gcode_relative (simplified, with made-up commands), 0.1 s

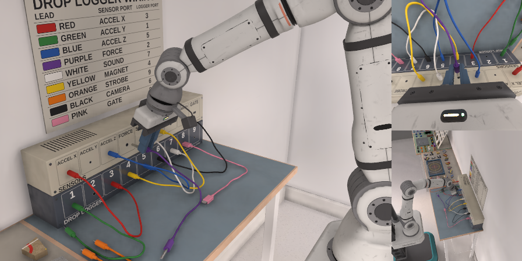R 559 159 955, 42 0 -91, 0 100 0, 13. Camera -14 752 1340, 54 -75 -39, -81 -58 0

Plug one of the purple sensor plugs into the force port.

G91 G1 X-0.1 Y0.4 Z-0.7 A0.0 B0.0 C0.0 S0.1
